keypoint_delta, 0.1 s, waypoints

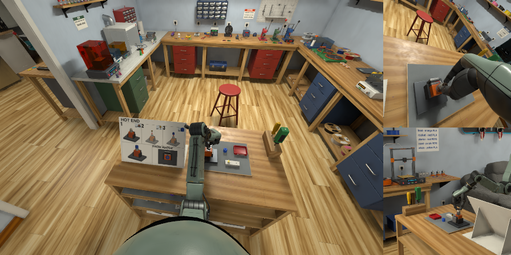R 109 728 574, 0 100 -1, 75 0 67, 0, tips 19 43 148, 22 71 150, 8 52 80, -13 49 72. Base. Camera 865, 0 71 70, 100 0 0

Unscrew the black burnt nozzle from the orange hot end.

R501499500505501495491501506t502511497i502488496m500501496r500501496 B500500500
